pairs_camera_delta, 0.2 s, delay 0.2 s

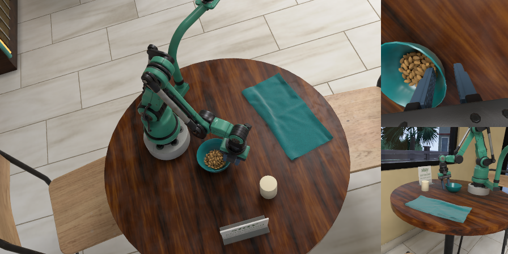R 122 96 1194, -2 43 90, 93 33 -14, 26. Camera 1866, -17 -50 -85

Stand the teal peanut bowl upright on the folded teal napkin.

position x=+0 y=+0 z=+0 grip=-26
